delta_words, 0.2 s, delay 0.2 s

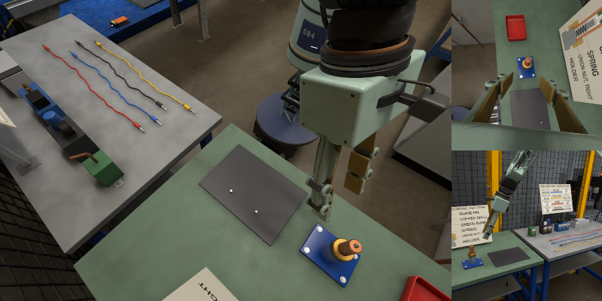R 210 378 138, 21 92 -34, -83 -1 -56, 80. Camera 588, 0 85 53, 100 0 0

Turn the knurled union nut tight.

R left 3 up 4 away 3 tipright 1
